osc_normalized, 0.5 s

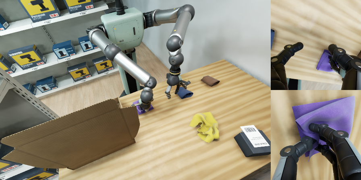R 600 -76 31, -31 0 -95, -95 0 31, 0, tips 0 -5 145, 23 -4 144, 0 12 149, -23 -1 144. L 680 98 182, 22 -10 -97, 31 -94 17, 49, tips 0 34 145, 23 -103 129, 0 -33 147, -23 -103 129. Base. Camera 1082 -229 805, -65 15 -74, 35 93 -12

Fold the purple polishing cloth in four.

[0.037, -0.001, -0.016, 0.000, -0.163, 0.001, 1.00, 0.000, -0.095, 0.036, 0.000, 0.071, 0.016, 0.000, 0.054, 0.014, 0.000, 0.053, 0.016, 0.000, 0.000, 0.000, 0.000, 0.000, 0.000, 0.21, 0.000, 0.000, 0.000, 0.000, 0.000, 0.000, 0.000, 0.000, 0.000, 0.000, 0.000, 0.000, 0.000, 0.000, 0.000]
